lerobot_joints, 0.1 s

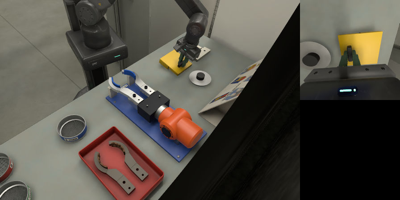R joints -44 48 86 6 56 -65, 430 294 33, -18 -5 -98, -95 -25 18, 13. Torso joints 436. Base. Camera 1059 -277 723, -55 34 -76, 51 86 2
{"j1.pos": -43.9, "j2.pos": 47.6, "j3.pos": 86.1, "j4.pos": 6.3, "j5.pos": 55.6, "j6.pos": -64.7, "grip.pos": 12, "t1.pos": 436.5, "forward.pos": 0.0, "left.pos": 0.0, "turn_left.pos": 0.0}

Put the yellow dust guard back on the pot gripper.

{"j1.pos": -43.9, "j2.pos": 47.2, "j3.pos": 86.1, "j4.pos": 6.3, "j5.pos": 56.1, "j6.pos": -64.7, "grip.pos": 0, "t1.pos": 436.5, "forward.pos": 0.0, "left.pos": 0.0, "turn_left.pos": 0.0}
